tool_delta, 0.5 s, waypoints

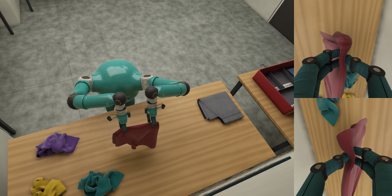R -49 1043 449, 11 93 -36, -28 37 89, 3, tips 0 5 142, 12 25 145, -12 25 145. L 118 1042 499, 11 93 -35, 27 -37 -89, 2, tips 0 9 143, 12 -10 145, -12 -9 145. Base. Camera 2130, 7 83 55, 100 -8 0

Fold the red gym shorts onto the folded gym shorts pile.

R499500499500500500497t500520485i500481494m500481494 L501500499500500500498t500478488i500520490m500518491 B494519503
